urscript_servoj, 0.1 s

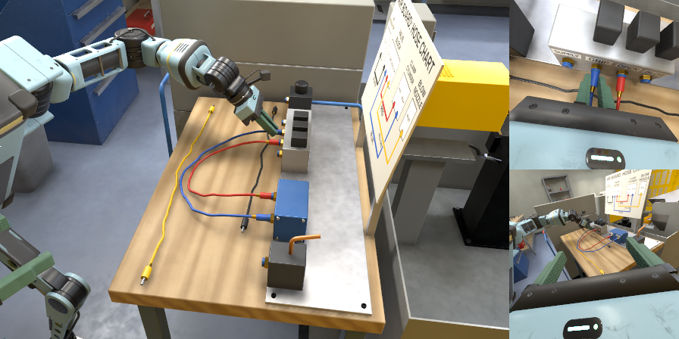R joints 72 28 -6 125 -84 69 -20, 471 -105 258, 22 97 -7, 97 -22 6, 110. L joints 94 86 -60 99 -116 55 37, 570 585 58, 63 20 -75, 29 -96 0, 13. Torso joints 293. Base. Camera 920 -319 700, -32 71 -63, 91 41 1
servoj([1.2635, 0.4819, -0.1067, 2.1817, -1.4682, 1.2117, -0.3522]) # right
rq_move(0) # right
servoj([1.6326, 1.5055, -1.0450, 1.7352, -2.0225, 0.9530, 0.6488]) # left
rq_move(224) # left
set_torso([0.293])
set_base([0.000, 0.000, 0.0000])

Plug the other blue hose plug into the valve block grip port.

servoj([1.6319, 1.5100, -1.0449, 1.7409, -2.0211, 0.9539, 0.6512]) # left
rq_move(173) # left
set_base([0.000, 0.000, 0.0006])
